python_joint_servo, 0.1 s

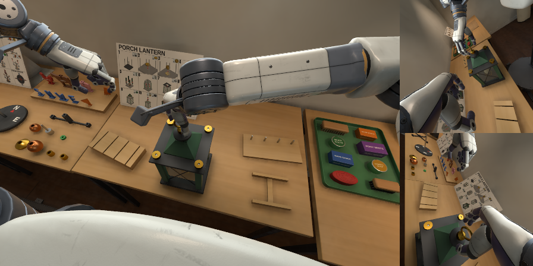R joints 99 7 -93 116 61 -71 73, 391 142 1075, 0 0 -100, 73 68 0, 54, tips 15 13 125, 24 81 125, 6 81 125, -10 40 66, -21 39 59. L joints 78 87 -70 103 123 -80 -61, 426 394 1103, 0 0 -100, -25 97 0, 37, tips 15 -11 113, 15 -82 113, 6 -43 74, -10 -40 66, -22 -39 60. Torso joints 750. Base. Head 14 55. Camera 120 18 1450, 56 14 -82, 24 -97 0
right.servo_j([1.722, 0.126, -1.630, 2.028, 1.071, -1.238, 1.281])
right.gripper.move(0.054)
right.move_thumb(0.015, 0.013, 0.125)
right.move_index(0.024, 0.081, 0.125)
right.move_middle(0.006, 0.081, 0.125)
right.move_ring(-0.010, 0.040, 0.066)
right.move_little(-0.021, 0.039, 0.059)
left.servo_j([1.366, 1.526, -1.214, 1.796, 2.155, -1.395, -1.058])
left.gripper.move(0.037)
left.move_thumb(0.015, -0.011, 0.113)
left.move_index(0.015, -0.082, 0.113)
left.move_middle(0.006, -0.043, 0.074)
left.move_ring(-0.010, -0.040, 0.066)
left.move_little(-0.022, -0.039, 0.060)
torso.move(0.750)
base.move(0.000, 0.000, 0.000)
head.move(0.240, 0.961)

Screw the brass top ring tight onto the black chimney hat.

right.servo_j([1.693, 0.222, -1.619, 1.987, 1.262, -0.979, 0.723])
right.move_thumb(0.015, 0.013, 0.124)
left.servo_j([1.366, 1.526, -1.214, 1.794, 2.156, -1.397, -1.060])
left.move_thumb(0.016, -0.011, 0.112)
left.move_middle(0.006, -0.043, 0.073)
left.move_little(-0.021, -0.039, 0.059)
